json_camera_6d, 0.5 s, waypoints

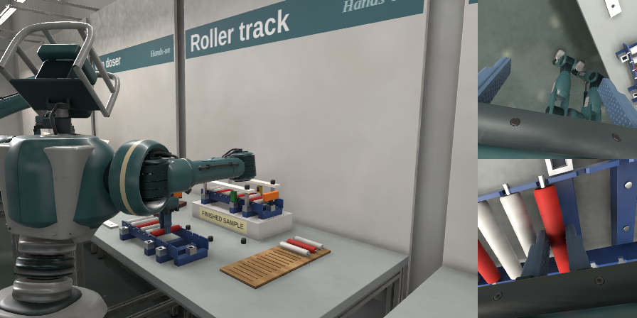R -257 247 1211, -1 99 13, 68 10 -73, 21. L -680 -40 1282, 0 99 13, 100 0 0, 110. Base. Camera 468, 1 -99 -13
{"right": {"position": [-0.257, 0.247, 1.211], "rotation": [0.733, -0.085, 0.674, 0.680, 0.101, -0.726], "gripper": 0.021}, "left": {"position": [-0.680, -0.040, 1.282], "rotation": [0.000, -0.127, 0.992, 1.000, 0.000, 0.000], "gripper": 0.110}, "base": [0.000, 0.000, 0.000]}

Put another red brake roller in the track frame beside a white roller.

{"right": {"position": [-0.257, 0.253, 1.212], "rotation": [0.733, -0.085, 0.674, 0.680, 0.101, -0.726], "gripper": 0.000}, "left": {"position": [-0.680, -0.040, 1.282], "rotation": [0.000, -0.127, 0.992, 1.000, 0.000, 0.000], "gripper": 0.110}, "base": [0.000, 0.000, 0.000]}
